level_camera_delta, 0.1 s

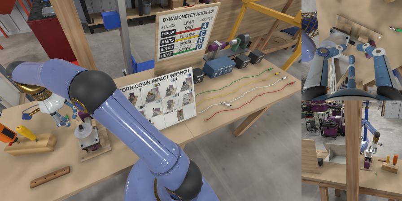R -363 536 338, 18 98 -8, -24 12 96, 30, tips 0 -23 147, 20 11 147, -19 11 146. Base. Camera 732, 0 77 64, 100 0 0

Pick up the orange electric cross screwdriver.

R498452513504486515531t500482500i516509500m484510500 B500500500
